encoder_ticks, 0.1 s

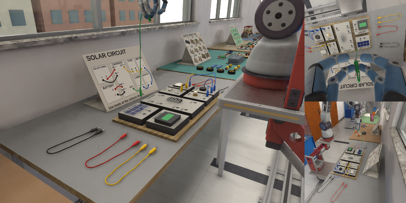R joints 5 12 108 1 61 -85, 648 -37 442, -3 1 -100, 18 98 1, 22, tips 18 -20 130, 18 18 128, -18 15 146, -18 -7 144. Torso joints 561. Base. Camera 128 772 451, 51 -78 -37, -84 -54 -1
2102,2186,3277,2054,2747,1083,22,18,-20,130,18,18,128,-18,15,146,-18,-7,144,561,0,0,2048

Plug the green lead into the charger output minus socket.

2114,2185,3279,2051,2751,1112,22,18,-20,130,18,17,128,-18,2,141,-18,4,139,561,0,0,2048
